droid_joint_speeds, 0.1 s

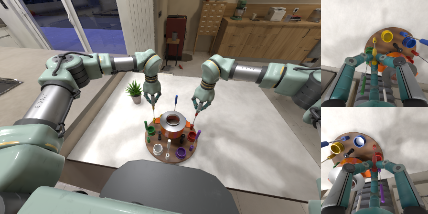R joints 98 27 -102 90 -113 98 -13, 538 -128 219, 0 0 -100, -71 -71 0, 8, tips 0 -12 145, 10 6 145, -10 6 145. L joints 95 26 -98 87 -117 102 -16, 550 126 220, 0 0 -100, 71 -71 0, 8, tips 0 12 146, 10 -6 145, -10 -6 146. Torso joints 431. Base. Camera 106 12 667, 68 11 -73, 16 -99 0

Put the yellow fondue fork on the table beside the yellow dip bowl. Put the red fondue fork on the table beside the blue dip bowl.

[0.10, 0.00, 0.02, 0.00, 0.05, 0.08, -0.04, 1.00, 0.000, 0.000, 0.000, 0.000, 0.000, 0.000, 0.000, 0.000, 0.000, 0.09, 0.00, 0.01, 0.00, 0.04, 0.07, -0.04, 1.00, 0.000, 0.000, 0.000, 0.000, 0.000, 0.000, 0.000, 0.000, 0.000, 0.000, 0.000, 0.000, 0.00]
